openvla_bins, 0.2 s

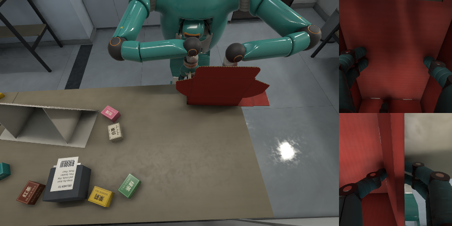R 98 -137 848, 5 51 86, -100 -3 7, 19, tips 0 -21 145, 12 15 146, -12 15 145. L 246 -111 838, -2 51 86, -6 86 -51, 93, tips 0 56 145, 12 -54 146, -12 -54 147. Base. Camera 1491, -4 -51 -86

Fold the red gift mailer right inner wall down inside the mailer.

128 128 128 128 128 128 9 128 130 127 128 126 127 128 126 128 128 128 128 128 128 128 187 128 128 128 128 128 128 128 128 128 128 128 128
